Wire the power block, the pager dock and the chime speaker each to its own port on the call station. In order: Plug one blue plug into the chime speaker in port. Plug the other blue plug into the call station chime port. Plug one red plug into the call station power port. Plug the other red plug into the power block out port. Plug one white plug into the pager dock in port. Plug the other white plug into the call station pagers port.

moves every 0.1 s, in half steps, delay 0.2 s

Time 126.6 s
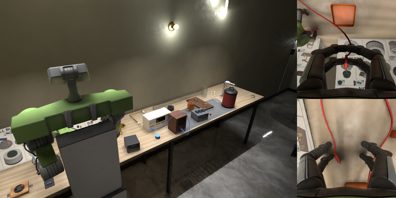C527 R336766536513599509555500416072t519456646i518544647m482544646r482456646e399701502 L292719511486596522415500447000t518506629i518496629m482489629r482510629e346698448

R477464533500482500500
R472478537498478499500
R482490524500486500500
hold
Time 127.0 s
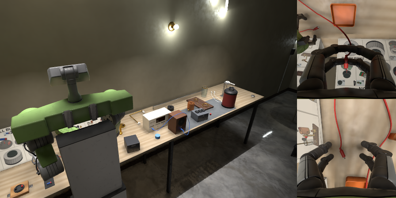C527 R333760541512599510563500422072t519456646i518544647m482544646r482456646e397698503 L292719511486597522415500447000t518506629i518496629m482489629r482510629e346698448

hold
R504498498500500500500
hold
hold
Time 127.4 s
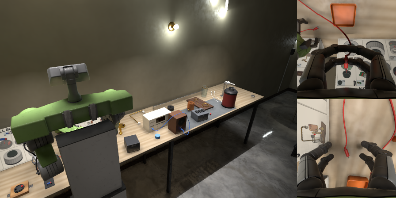C527 R331759543512599510566500425072t519456646i518544647m482544646r482456646e394696505 L292719511486597522415500447000t518506629i518496629m482489629r482510629e346698448

R502498501
hold
hold
R503498500
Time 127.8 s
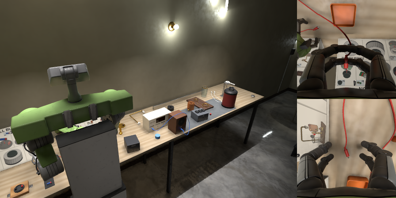C527 R331759543512599510566499425072t519456646i518544647m482544646r482456646e394696505 L292720511486597522415500447000t518506629i518496629m482489629r482510629e346698448

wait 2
Rt500503496i500497496m500497496r500503496
Rt500507491i500492489m500492489r500509489
Rt500510487i500489485m500489485r500512485
Rt500511489i500490489m500489489r500511489
Rt500508493i500490494m500490494r500510494
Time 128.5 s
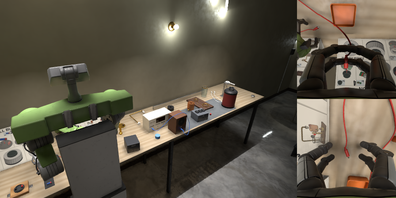C527 R331759543512599510566499425059t519462640i518537639m482537639r482463639e394696505 L292720511486597522415500447000t518506629i518496629m482489629r482510629e346698448

Ri500490498m500490498r500510498
Rt500502499i500494499m500495500r500505500
Rt500504500i500495500m500495500r500505500
Rt500506500i500496500m500496500r500504500
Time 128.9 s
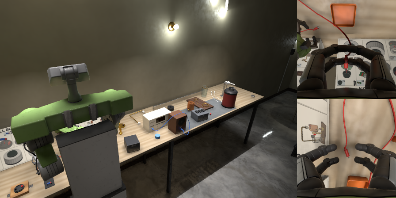C527 R331759543512599510566500425038t519472631i518526631m482525630r482475631e394696505 L292719511486597522415500447000t518506629i518496629m482489629r482510629e346698448

Rt500502500i500499500m500499500r500501500
Rt500505498i500494497m500495497r500506497
Rt500501500i500499500m500499500r500501500
Rt500501500i500498500m500498500r500502500
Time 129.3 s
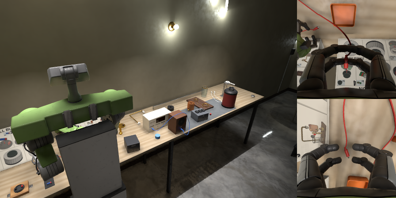C527 R331759543512599510566500425028t519477631i518521631m482520630r482480631e394696505 L292719511486597522415500447000t518506629i518496629m482489629r482510629e346698448

Rt500505498i500492497m500492497r500507497
R501500498t500501500i500499500m500499500r500501500
R503510500500496500500t500501501i500503501m500503501r500497501
R503520500500492500500
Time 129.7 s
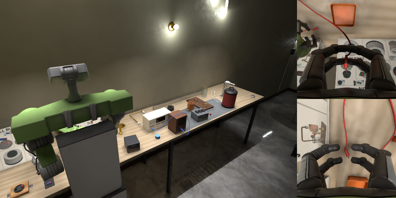C527 R331759543512599510566500425021t519480630i518517629m482517629r482484629e394696505 L292719511486597522415500447000t518506629i518496629m482489629r482510629e346698448

R503528502502490501500
R500532503502490501500m500501501
R503538502500488500500
R503536502499488502500
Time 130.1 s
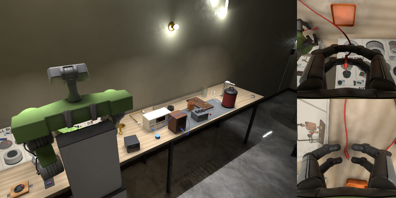C527 R331764543512599511570500428023t519481630i518519630m482519630r482481630e394698505 L292719511486597522415500447000t518506629i518496629m482489629r482510629e346698448

R503530502500490503500
R502522501502492501500
R503512500
hold
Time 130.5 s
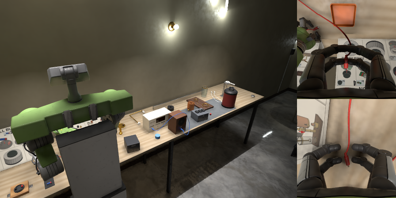C527 R331771544511599512575500434023t519481631i518519630m482519631r482481630e394699505 L292720511486597522415500447000t518506629i518496629m482489629r482510629e346698448

Rr500499501
hold
Rt500503500i500498500m500498501r500502501
Rt500505500i500495500m500496501r500504501
Rm500496501r500504501
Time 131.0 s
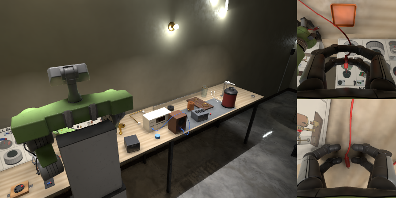C527 R331772544510599512576500435023t519481631i518519630m482519630r482481630e394700505 L292719511486597522415500447000t518506629i518496629m482489629r482510629e346698448

Rt500503500i500495500m500496500r500504500
Rt500503500i500495500m500496500r500504500
Rt500503500i500495500m500496501r500504501
Rt500503500i500495500m500496501r500504501
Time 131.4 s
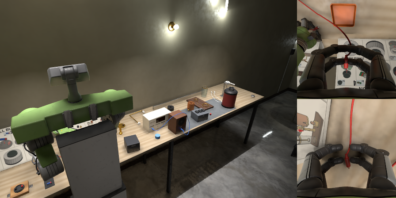C527 R330772544510599512576500435013t519486631i518515630m482515630r482485630e394700505 L292719511486597522415500447000t518506629i518496629m482489629r482510629e346698448

Rt500504500i500495500m500501501r500499501
Rt500504500i500495500
Rt500504500i500495500
Rt500504500i500495500
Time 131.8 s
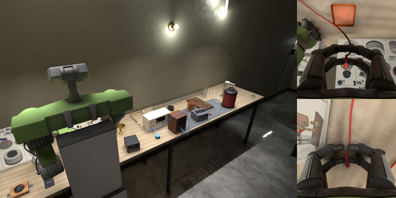C527 R330772544510599512576500435002t519490631i518508630m482512630r482487630e394700505 L292719511486596522415500447000t518506629i518496629m482489629r482510629e346698448

Rt500504500i500495500
R504502498t500505500i500494500
R504496498t500505499i500494499
R504486498t500506498
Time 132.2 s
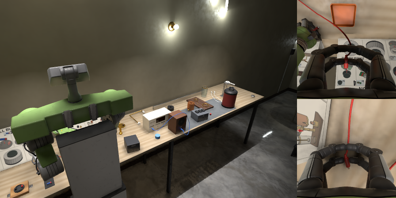C527 R330772544510599512576500435000t519493632i518506632m482513630r482487630e394700505 L292719511486597522415500447000t518506629i518496629m482489629r482510629e346698448

R504468498t500504497i500494496m500497499r500503499
R503446500t500508493i500486490m500490495r500510495
R503424500499502502500t500513489i500479484m500483490r500517490
R503408502496506502500t500516487i500476480m500482488r500518488
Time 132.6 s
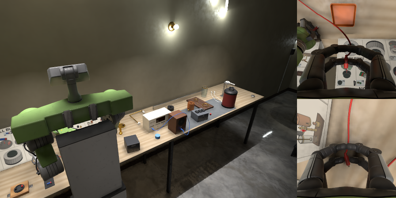C527 R331769544510599512576500435000t519494633i518506634m482513630r482487630e395699505 L292720511486597522415500447000t518506629i518496629m482489629r482510629e346698448

R504396505494514505500i500478482m500486492r500514492
R507388508492520507500
R516386509488524509500t499515489i500479483m500486491r500514491
R524390511487526510500
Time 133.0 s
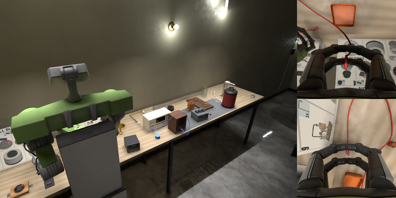C527 R331751545508599510573501431000t519495631i518505632m482506627r482494627e396694506 L292719511486597522415500447000t518506629i518496629m482489629r482510629e346698448

R542408521489532512500
R560430533492540511500
R585452547492548511500
R602468557492552511500
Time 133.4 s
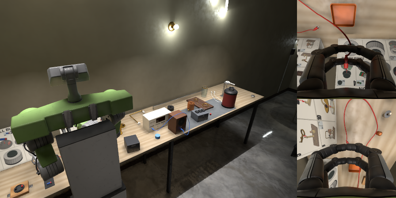C527 R335729547500600502558501419000t518495631i518505632m482506628r482494628e400686509 L292720511486597522415500447000t518506629i518496629m482489629r482510629e346698448

R608476559493556512500
R608478556495558514500 L500496497
R608476556496558515500 L488488496503500502500
R608476556499558514500 L473478492506500505500
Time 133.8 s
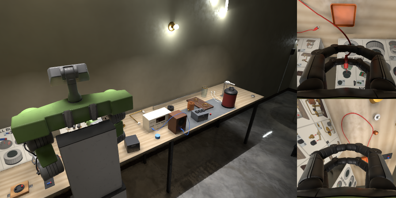C527 R357720560489599499519501402000t518495631i518505632m482506628r482494628e417689511 L292719511486597522415500447000t518506629i518496629m482489629r482510629e345698448

R608476559500558513500 L457466487510500507500
R608478559503558512500 L444456485514500508500
R610480560503558512500 L439452484514500508500
R610480560506558512500 L442456484513500510500
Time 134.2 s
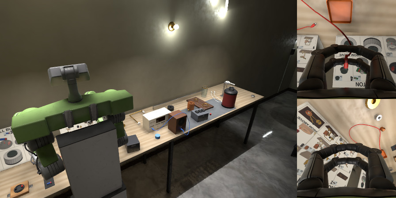C527 R379715572478597505477500403000t518495631i518505632m482506628r482494628e429693512 L285714510483595527415500447000t518506629i518496629m482489629r482510629e342697448

R607480558508560513500 L457466487510500507500
R603478556509558512500 L474478491506500505500
R600476553510556510500 L489490494
R593478550510552507500 L498496499
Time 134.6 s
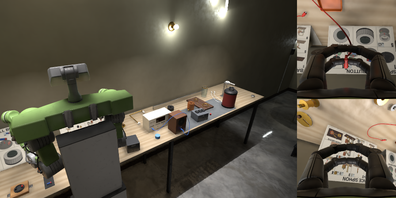C527 R398711583473595518443500418000t518495631i518505632m482506628r482494628e435697513 L274707508479591535415500448000t518506629i518496629m482489629r482510629e337695449

R572482537509540504500
R548488523506526502500
R524494511
R506496502501504498500
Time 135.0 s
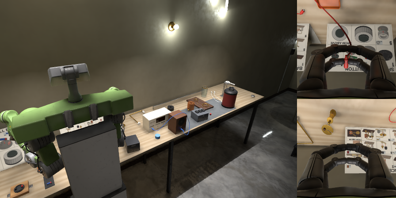C527 R418706595477591534417500445000t518495631i518505632m482506628r482494628e441701517 L273705507478591536415500448000t518506629i518496629m482489629r482510629e336695449

hold
hold
R501500498
hold
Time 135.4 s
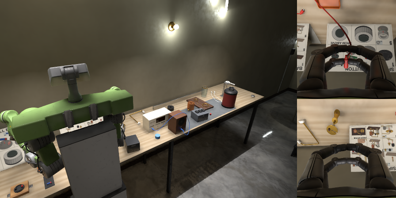C527 R420706596478591536415500448000t518495631i518505632m482506628r482494628e441701517 L273705507478591536415500447000t518506629i518496629m482489629r482510629e336695449

hold
L500500497
hold
hold
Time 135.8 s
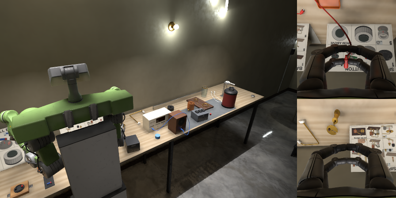C527 R420706596479591536415501448000t518495631i518505632m482506628r482494628e441701517 L273705507478591536415500447000t518506629i518496629m482489629r482510629e336695449

hold
R487506490497492500500t500512491i500482485m500489492r500512492
R470514480494482498500t500500497i500495493m500499498r500501498
R444524468492466494500t500487500i500512498m500512502r500488502
R423532456490454490500t501485501i500518500m500517503r500483503
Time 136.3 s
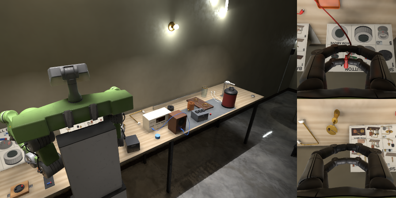C527 R419707595478591535416500446000t518495631i518505632m482506628r482494628e441701517 L273705507478591536415500447000t518506629i518496629m482489629r482510629e336695449

R407538447490446487500t500485501
R403542442488444486500t500492500
R403546439489444484500
R404548438491442486500
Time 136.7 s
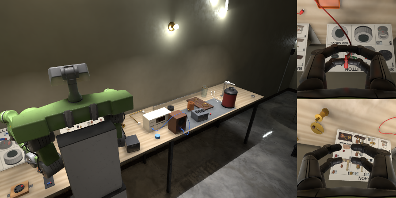C527 R404713587476595521436501423023t518480631i518520631m482520630r482480630e436699514 L273705507478591536415500447000t518506629i518496629m482489629r482510629e336695449

R401546438494442485500
R401542438495442484500
R400544440498442483500
R400546440500442483500
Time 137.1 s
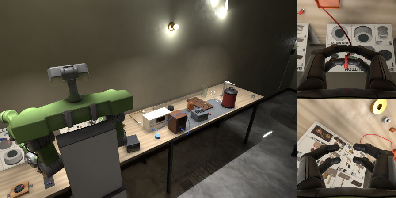C527 R380725572484599504479500402031t518477631i518523631m482523630r482477631e426697511 L272705507478591536415500447000t518506629i518496629m482489629r482510629e336695449

R401546438500444483500
R403546439502444484500
R405548440506442485500
R403548442508444486500
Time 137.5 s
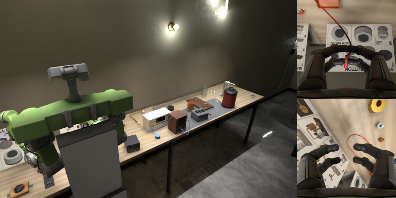C527 R361734561496600499516500401031t518477631i518523631m482523630r482477631e417696511 L272706507478591536415500447000t518506629i518496629m482489629r482510629e336695449

R408548443510446487500
R415550446510450490500
R439556459508462493500
R461560473505476496500
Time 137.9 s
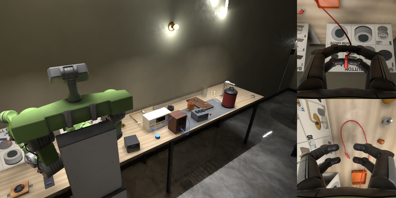C527 R341744549509600505555499417031t518477631i518523631m482523630r482477631e402695508 L272706507478591536415500447000t518506629i518496629m482489629r482510629e336695449

R481550488504488501500
R497534498
R503516502
hold
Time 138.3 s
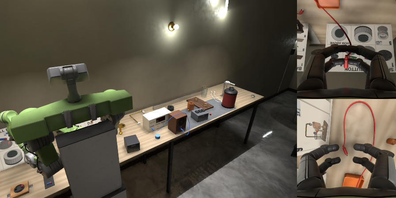C527 R331756542513599511571499430031t518477631i518523631m482523630r482477631e394697505 L272706507478591536415500447000t518506629i518496629m482489629r482510629e336695449

hold
hold
R498514503500482500500t500503500i500499500m500499500r500501500
R495530506500464500500t500506498i500494497m500495498r500505498
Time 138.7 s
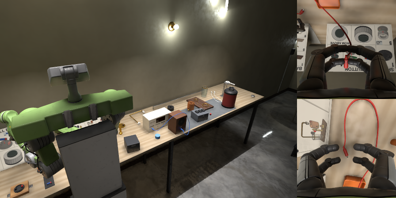C527 R331759542511599511571500430031t518477631i518523631m482523630r482477631e395699505 L272706507478591536415500447000t518506629i518496629m482489629r482510629e336695449

R494538508500458500500t500504500i500497500m500498500r500502500
R495538506499462502500t500501499i500497499m500497499r500503499
R498536503499476502500t500504498i500492497m500492497r500508497
R502532501t500499500i500499500m500499500r500501500
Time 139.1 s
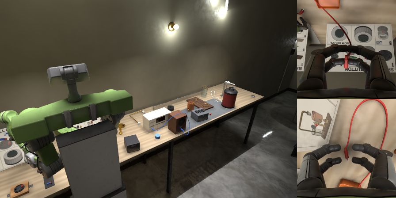C527 R329764544509599513584499446022t518481630i518520630m482520630r482480630e395700505 L272706507478591536415500447000t518506629i518496629m482489629r482510629e336695449

R503524500t500502500i500494499m500495499r500505499
R504518498502500501500t500498502i500504502m500503502r500497502
Rm500503502
hold
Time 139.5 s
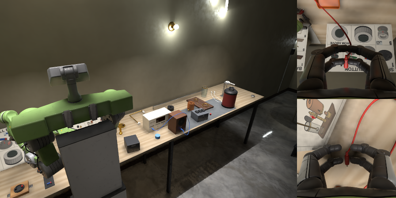C527 R329771544508599513589499455018t518482629i518516629m482516629r482484629e395701505 L272706507478591536415500447000t518506629i518496629m482489629r482510629e336695449

R504502498r500496502
Rm500504502
Rt500504500i500498500m500500502r500500502
Rt500506500i500496501m500497502r500503502
Ri500496501
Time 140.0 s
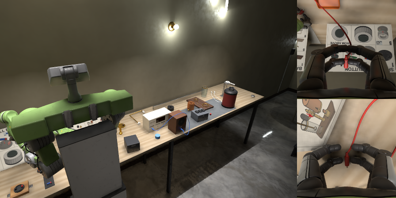C527 R329772544507599514589500455022t518481631i518519630m482517629r482483629e395702505 L272706507478591536415500447000t518506629i518496629m482489629r482510629e336695449

Rt500504500i500495500m500496501r500504501
Rt500503500i500495500m500496501r500504501
Rt500503500i500495500m500496501r500504501
Rt500503500i500495500m500501501r500499501
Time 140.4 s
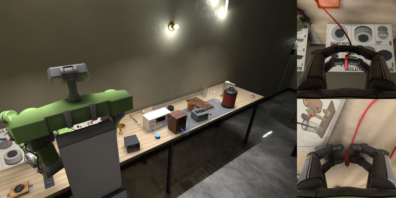C527 R329772544507599514589500455012t518487631i518515631m482514630r482486630e395702505 L272706507478591536415500447000t518506629i518496629m482489629r482510629e336695449

Rt500503500i500494500
Rt500504500i500494500m500501500r500499500
Rt500504500i500494500
Rt500504500i500494499
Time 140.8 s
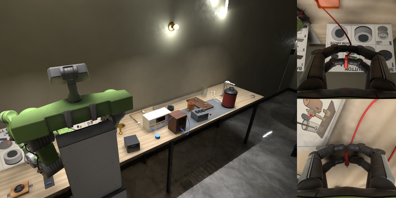C527 R329772544507599514589500455002t518491631i518509631m482512630r482487630e395702505 L272706507478591536415500447000t518506629i518496629m482489629r482510629e336695449

Rt500505500i500493499
Rt500505499r500499501
Rt500506498
Rt500505495i500491494m500495498r500505498
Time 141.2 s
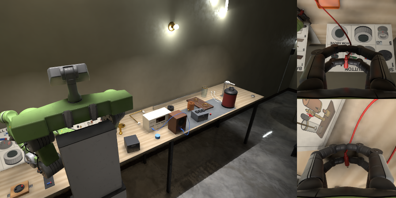C527 R329772544507599514589500455000t518494632i518506633m482513630r482487630e395702505 L272705507478591536415500447000t518506629i518496629m482489629r482510629e336695449

Rt500509492i500484489m500488494r500512494
Rt500514489i500478483m500481489r500519489
Rt500515489i500476482m500481488r500519488
hold
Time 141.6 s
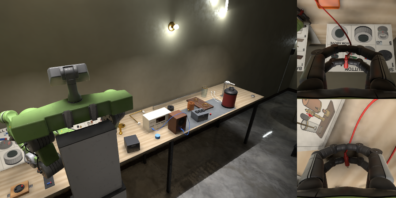C527 R329772544507599514589500455000t518495631i518506632m482511629r482488629e395702505 L272706507478591536415500447000t518506629i518496629m482489629r482510629e336695449

Ri500477483
hold
hold
hold
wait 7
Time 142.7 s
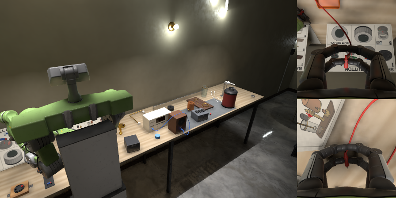C527 R329772544507599514589500455000t518496631i518506631m482510629r482488629e395702505 L272706507478591536415500447000t518506629i518496629m482489629r482510629e336695449

hold
hold
hold
hold
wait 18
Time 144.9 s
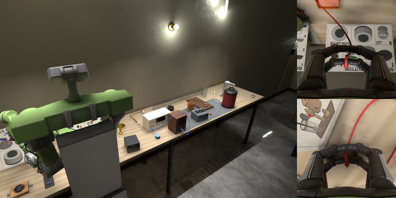C527 R329772544507599514589500455000t518496631i518506631m482510629r482488629e395702505 L272706507478591536415500447000t518506629i518496629m482489629r482510629e336695449

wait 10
R503498500
R503490500
R503478500
R503466500
R504448501500502500500
R507430500499504502500
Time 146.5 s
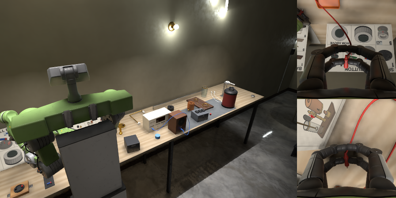C527 R329770544507599514589500455000t518496631i518506631m482510629r482488629e395702505 L272706507478591536415500447000t518506629i518496629m482489629r482510629e336695449

R512408501495514504500
R516392502492526504500
R523380502488538506500
R532380504486548509500
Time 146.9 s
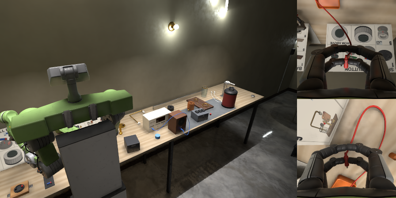C527 R330756544506599512587501451000t518496631i518506631m482510629r482488629e397699505 L272706507478591536415500447000t518506629i518496629m482489629r482510629e336695449

R545392514484554511500
R559410525487556510500
R577436541489558512500
R595460554490560513500
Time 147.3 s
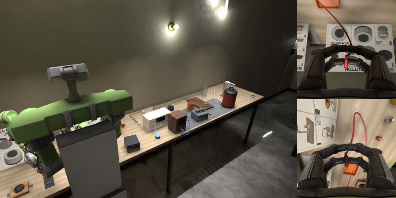C527 R336732545501600502567501426000t518496631i518506631m482510629r482489629e401691508 L272706507478591536415500448000t518506629i518496629m482489629r482510629e336695449

R606472562492560511500
R609472565493560512500
R609474565496562515500
R607476564498562513500
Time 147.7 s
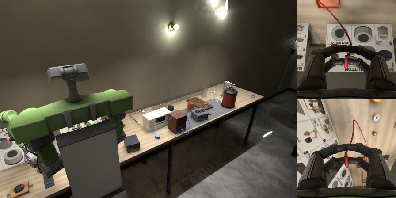C527 R357721557489599498525500403000t518496631i518506631m482510629r482489629e417691511 L272706507478591536415500448000t518506629i518496629m482489629r482510629e336695449

R607474561500560513500
R608472559502560514500
R609472558503562512500
R608474559505562514500
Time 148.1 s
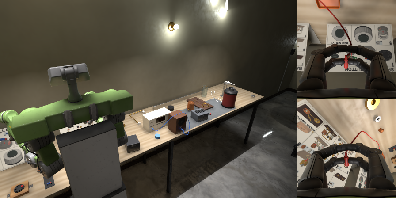C527 R378715571477597505481500402000t518496631i518506631m482510629r482489629e429695512 L272706507478591536415500448000t518506629i518496629m482489629r482510629e336695449

R609474562508560513500
R609476562509560512500 L501498498
R604478558508558509500
R594480551510554507500
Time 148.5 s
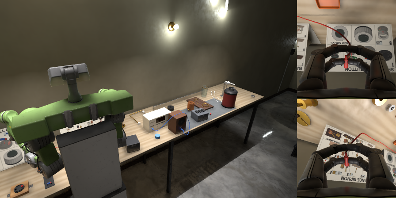C527 R398710582472594518445499416000t518496631i518506631m482510629r482489629e435698513 L272705507478591536415500448000t518506629i518496629m482489629r482510629e336695449

R571484539509542504500
R546488525506528502500
R524492511504514501500
R509496502
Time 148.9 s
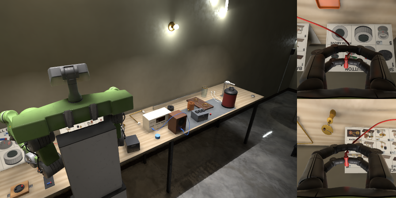C527 R417706594476591533418499443000t518496631i518506631m482510629r482489629e440702517 L273705507478591536415500448000t518506629i518496629m482489629r482510629e336695449

hold
hold
hold
hold
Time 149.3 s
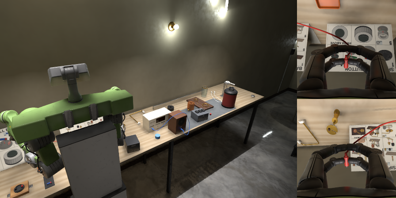C527 R420706596478590536415500448000t518496631i518506631m482510629r482489629e441703518 L272705507478591536415500447000t518506629i518496629m482489629r482510629e336695449

R500500497
R501500496
hold
hold
